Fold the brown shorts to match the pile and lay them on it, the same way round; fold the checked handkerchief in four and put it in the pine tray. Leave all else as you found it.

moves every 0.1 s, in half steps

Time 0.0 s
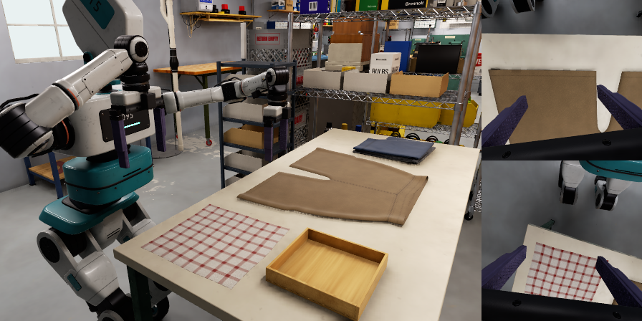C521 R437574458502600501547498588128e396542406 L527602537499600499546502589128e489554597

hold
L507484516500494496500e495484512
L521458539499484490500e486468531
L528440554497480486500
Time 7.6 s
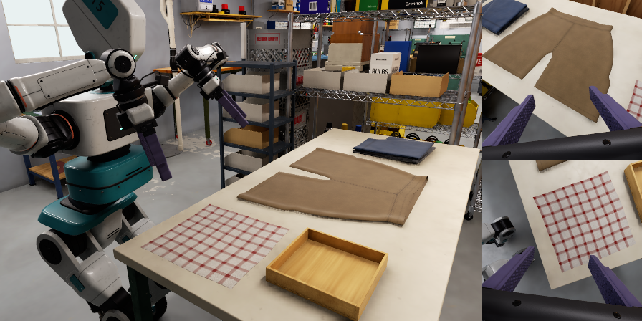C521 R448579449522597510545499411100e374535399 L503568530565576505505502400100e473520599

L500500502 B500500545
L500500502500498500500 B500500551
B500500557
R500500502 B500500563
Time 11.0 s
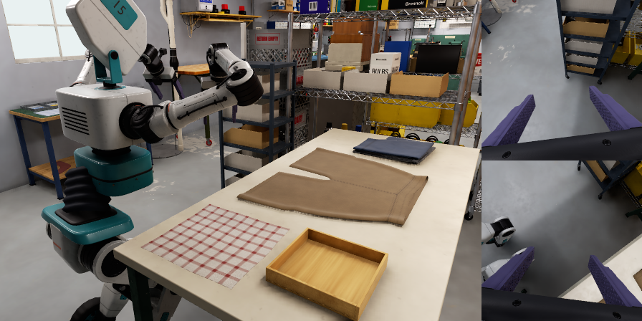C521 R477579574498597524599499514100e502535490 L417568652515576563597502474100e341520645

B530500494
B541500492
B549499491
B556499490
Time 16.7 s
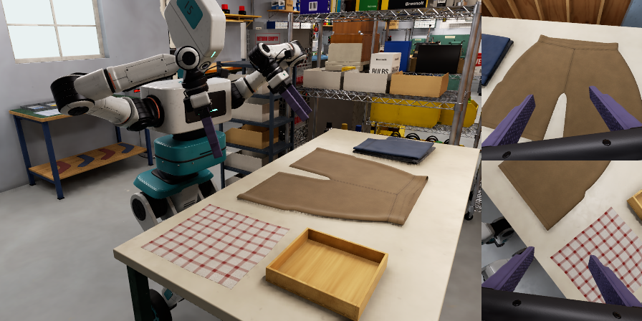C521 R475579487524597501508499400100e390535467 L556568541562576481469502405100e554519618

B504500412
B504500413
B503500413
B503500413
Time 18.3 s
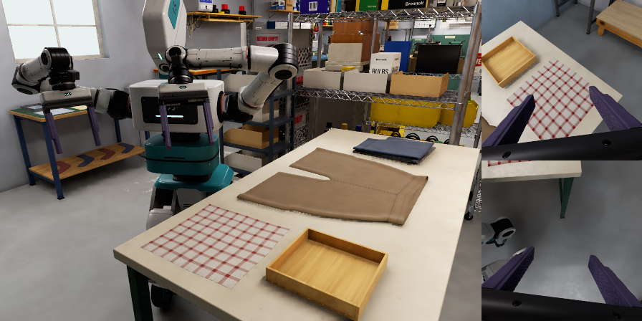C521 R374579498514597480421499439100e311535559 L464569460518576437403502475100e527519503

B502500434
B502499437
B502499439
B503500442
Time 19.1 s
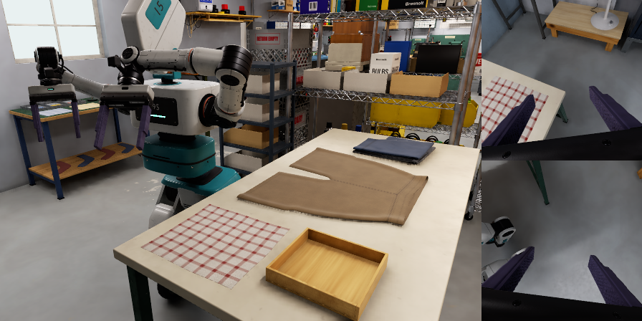C521 R347579525506597477404499471100e309535605 L418568458495576435401502510100e492519477

B502500458
B501500461
R500500498 B501500464
B501500468
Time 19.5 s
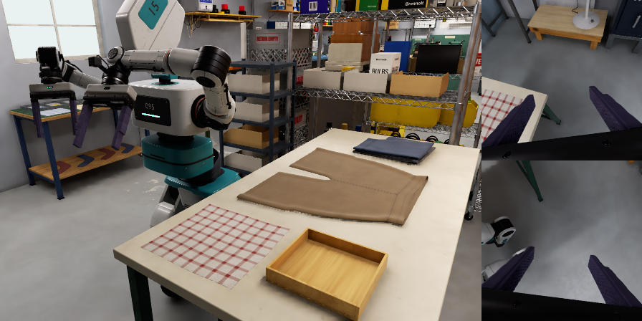C521 R341579536504597476402499482100e313535620 L403568461487576436403502522100e479519471

B501500471
B501500475
B501500479
B501500483
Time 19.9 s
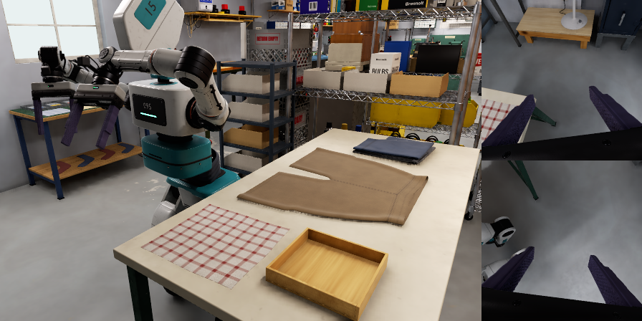C521 R337579543502597476400499490100e316535629 L393568464482576437405502530100e470519468

R502500498 L502500498 B501500486
B501500490
R500500500 B500500493
hold
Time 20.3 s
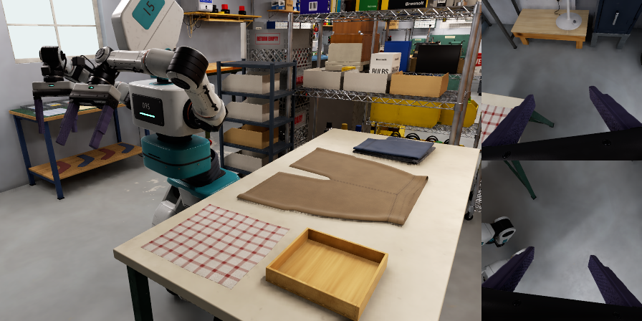C521 R336579546501597476400499493100e317535632 L389568465480576438406502533100e466520466

hold
hold
L500500500
hold
hold
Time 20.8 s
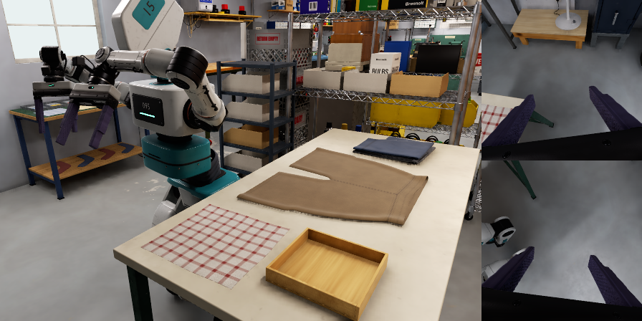C521 R336579547501597476400499494100e317535633 L389568465480576438406502533100e466520466

hold
B495500501
B485500503
B474500505
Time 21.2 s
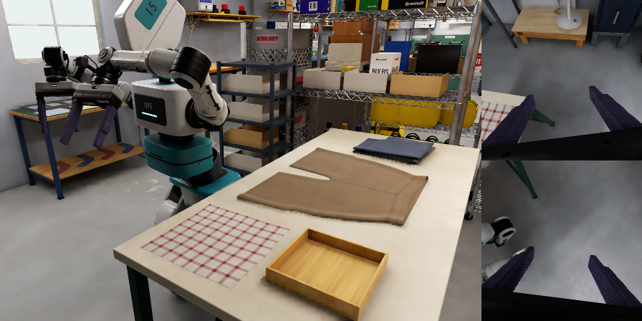C521 R338579549501597476400499493100e319535634 L392569467481576438405502532100e468520468

B463500507
B454500509
B446499510
B440499511
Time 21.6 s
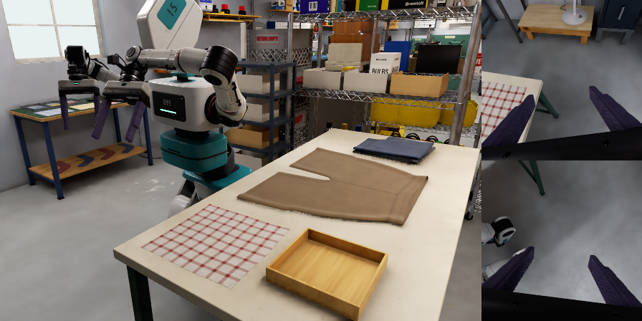C521 R352579559502597476400499491100e331535645 L408569479482576438405502530100e485520483

B436499512
B434500512
B435500512
B437499512
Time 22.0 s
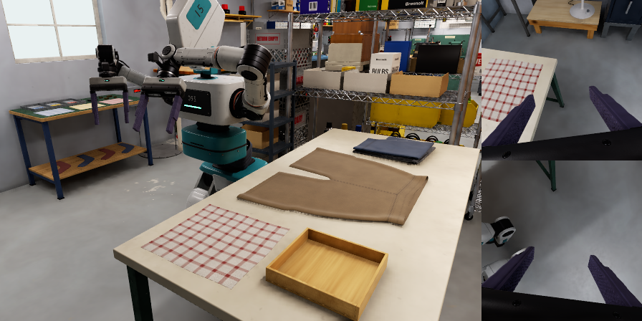C521 R375579579502597476401499487100e348535661 L434568501484576437404502526100e508520505

B441499511
B447499510
B455500509
B464500507
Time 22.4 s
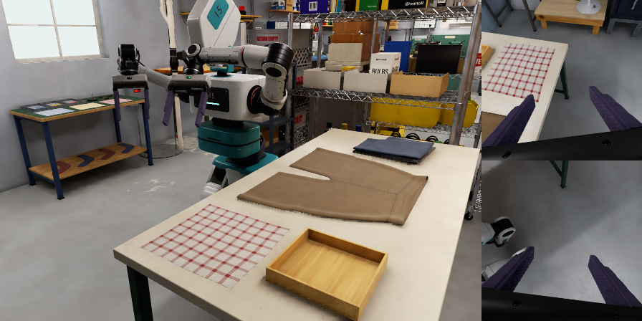C521 R390579593503597476401499484100e362535676 L452568517486576436403502524100e527520524

B474500505
B485500503
B495500503
B500500509
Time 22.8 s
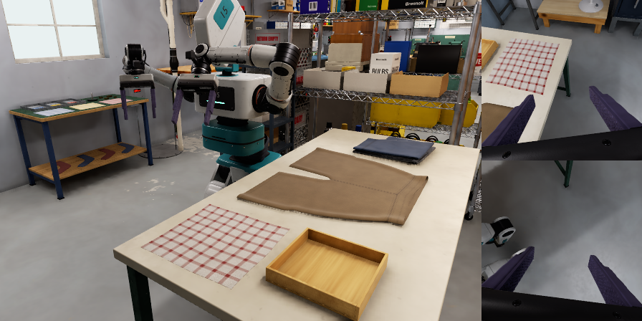C521 R394579596503597476402499482100e367535680 L457568521487576436403502522100e533520531

B501500520
L502500500 B499500533
B498500545
R502500498 L502500500 B497500555
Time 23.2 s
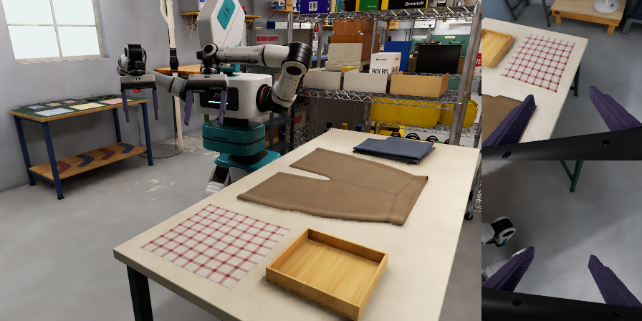C521 R400579586506597477404499472100e364535668 L471568518494576435401502511100e543520535

L502500500 B497500563
B497500569
L502500500 B497500573
B497499576
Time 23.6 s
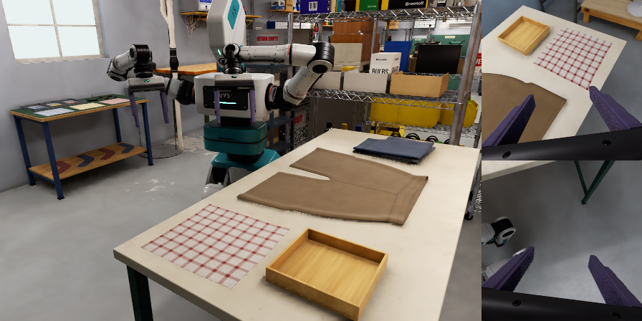C521 R415579568511597479412499452100e362535642 L499568517508576435401502490100e565520549

B497499576
B497500574
B497500570
B498500565
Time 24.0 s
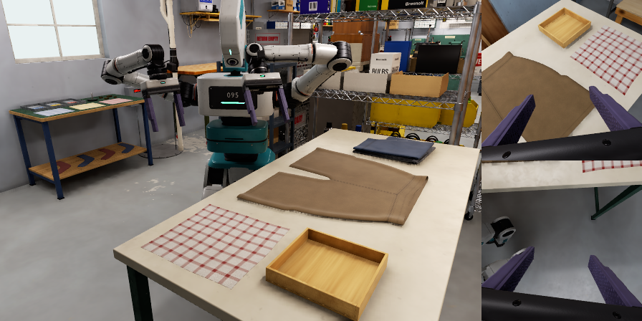C521 R434579554515597482425499434100e366535614 L527569522522576439405502468100e585520568

B498500557
B498500547
B499500537
L498500500 B499500525
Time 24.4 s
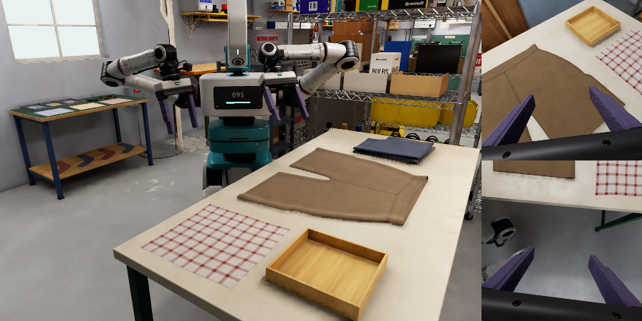C521 R447579547518597484435499424100e372535596 L543568529530576442410502456100e595520583

R498500500 L498500498 B500500513
L496500498
hold
L500500500
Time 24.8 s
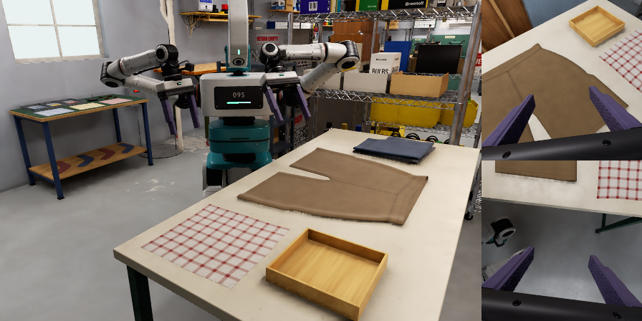C521 R448579547518597484436499423100e373535593 L544569529531576443411502455100e596520585

hold
hold
hold
R515506485500498500460 L524514476500496500460
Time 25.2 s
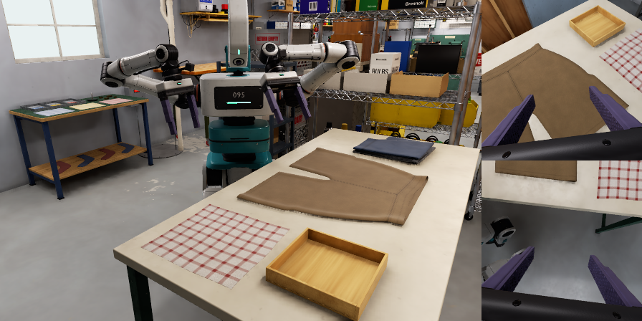C521 R448579547518597484436499423100e373535593 L544569528531576443411502455100e596520585

R532514472500498500460 L547528452498490498460
R541520463500498500460 L558534442498488498460
R541518463500498500460 L554528444498488498500
R541516463500498500478 L554526446498490498463
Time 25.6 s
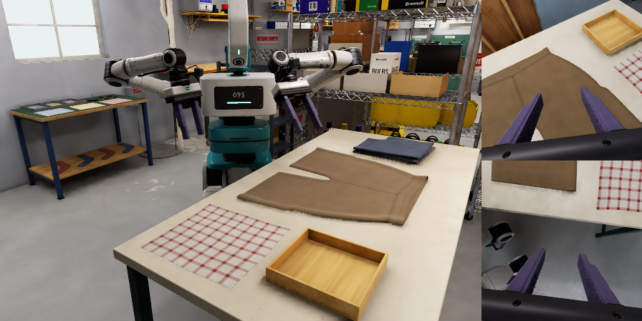C521 R457583539518597485437499422060e379533585 L557575516537575445416503447061e600525584

R543516463500498500500 L556528448498490498500
R543516461498496500500 L556530446498488498500
R541516463 L556530446498488498500
R541516463498498498500 L554530444496490498500e504516494
